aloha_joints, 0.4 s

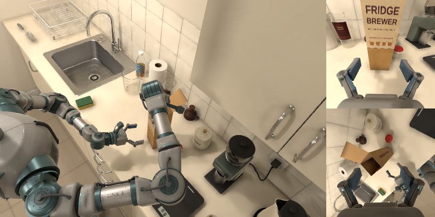R joints 102 39 -82 104 -96 88 -53, 539 -132 383, 39 9 -91, -80 -45 -39, 96. L joints 40 25 -84 109 -35 -65 -94, 504 -19 127, 94 -28 -21, -29 -96 0, 96. Torso joints 530. Base. Camera 72 -590 1173, 46 46 -76, 77 -64 8
[0.705, 0.445, -1.471, 1.905, -0.607, -1.141, -1.645, 1.00, 1.777, 0.676, -1.434, 1.807, -1.682, 1.531, -0.927, 1.00, 0.530, 0.000, 0.000, 0.000]

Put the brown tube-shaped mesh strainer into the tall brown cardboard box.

done
